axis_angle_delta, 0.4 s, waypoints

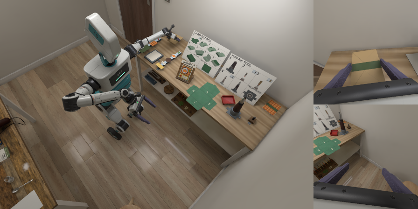R 512 -104 278, 68 22 -70, 31 -95 0, 128. L 91 926 73, 8 70 -71, 99 -11 0, 110. Base. Camera 883 -554 1365, -30 42 -85, 82 57 -1

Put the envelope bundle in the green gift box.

right position: 0.0 0.0 0.0
left position: 3.3 -9.2 11.5; rotation: 0.06 -0.03 -1.00 12.5; gripper: 10.5
base: 0.0 0.0 0.0
